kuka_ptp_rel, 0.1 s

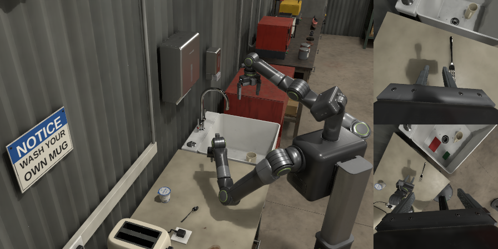R joints 123 -8 2 28 -115 33, 597 87 492, 0 0 -100, 0 -100 0, 110. L joints 24 27 107 -145 101 -13, 569 295 118, 42 -16 -89, -49 -87 -7, 34. Torso joints 799. Camera -888 1104 1386, 78 -34 -52, -40 -92 -1

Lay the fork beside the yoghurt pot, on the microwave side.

L: PTP_REL {A1 -0.51, A2 -3.91, A3 0.45, A4 -3.78, A5 0.43, A6 0.20}
